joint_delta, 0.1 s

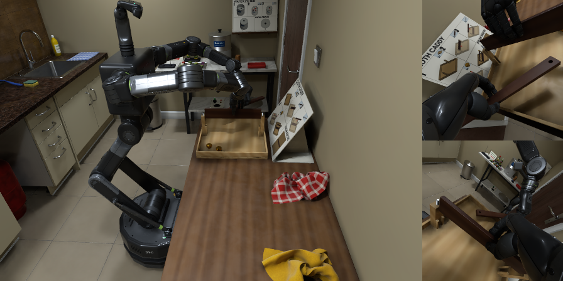R joints 104 11 -122 73 -27 45 113, 485 57 152, -3 4 -100, -13 99 4, 4, tips 16 35 124, 23 54 125, 5 54 125, -12 51 121, -26 50 109. L joints 91 56 -104 90 104 -40 -23, 528 246 112, 0 -1 -100, -65 76 -1, 18, tips 15 -33 123, 23 -66 125, 6 -66 125, -10 -43 56, -22 -42 51. Torso joints 328. Base. Camera 540 -1289 833, -11 84 -54, 99 11 -4

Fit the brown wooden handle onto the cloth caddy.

R494500498500498495497496t501528488i496481490m500497499r501496498l501498499 L500500500500500500500485t502475490i499514496m499513495r500500500l500500500
